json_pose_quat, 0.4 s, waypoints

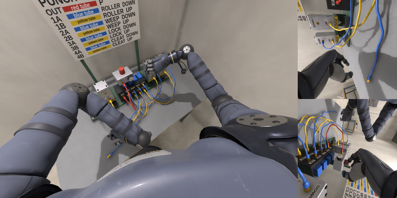R 564 -159 289, 68 53 -50, -61 79 0, 12, tips 15 28 124, 15 66 125, 7 44 75, -10 40 66, -21 39 60. L 266 141 98, -19 73 -65, -97 -25 0, 11, tips 15 -28 125, 16 -65 125, 6 -43 74, -10 -40 66, -21 -39 59. Base. Camera 116 -21 700, 50 -16 -85, -30 -95 0
{"right": {"position": [0.564, -0.159, 0.289], "rotation": [0.472, -0.280, 0.820, 0.161], "gripper": 0.012, "thumb": [0.015, 0.028, 0.124], "index": [0.015, 0.066, 0.125], "middle": [0.007, 0.044, 0.075], "ring": [-0.010, 0.040, 0.066], "little": [-0.021, 0.039, 0.060]}, "left": {"position": [0.266, 0.141, 0.098], "rotation": [0.256, -0.718, 0.557, 0.328], "gripper": 0.011, "thumb": [0.015, -0.028, 0.125], "index": [0.016, -0.065, 0.125], "middle": [0.006, -0.043, 0.074], "ring": [-0.010, -0.040, 0.066], "little": [-0.021, -0.039, 0.059]}, "base": [0.000, 0.000, 0.000]}

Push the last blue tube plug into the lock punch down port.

{"right": {"position": [0.564, -0.159, 0.290]}, "left": {"position": [0.220, 0.179, 0.046], "rotation": [0.231, -0.765, 0.470, 0.375], "gripper": 0.010, "middle": [0.006, -0.044, 0.074], "ring": [-0.010, -0.040, 0.065]}}
